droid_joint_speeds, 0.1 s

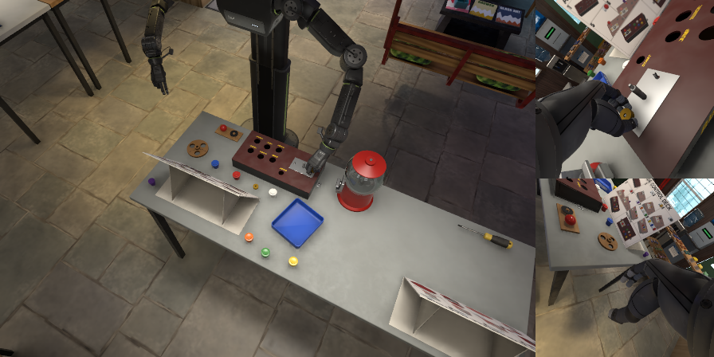R joints -13 63 -12 115 66 -45 -18, 396 -299 953, 0 0 -100, 76 65 0, 50, tips 13 8 104, 20 71 106, 5 71 105, -8 34 56, -18 33 50. L joints 14 70 -46 70 117 -26 -56, 436 504 874, -1 1 -100, -94 34 1, 16, tips 17 -27 104, 20 -55 105, 4 -56 104, -8 -34 49, -18 -33 44. Torso joints 880. Base. Camera 1252 720 2090, -47 -25 -84, -48 88 0

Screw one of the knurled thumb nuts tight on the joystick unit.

[0.00, 0.00, 0.00, -0.01, 0.02, 0.01, -0.02, 0.38, 0.000, 0.000, 0.000, 0.000, 0.000, 0.000, 0.000, 0.000, 0.000, 0.000, 0.000, 0.000, 0.000, 0.000, 0.000, 0.84, -0.55, -0.04, -1.25, -0.38, -1.66, -1.62, 0.97, -0.012, 0.003, 0.001, 0.000, 0.019, -0.004, 0.000, 0.000, 0.000, -0.009, -0.009, -0.006, -0.003, -0.010, -0.005, 0.000, 0.000, 0.000, 0.00]
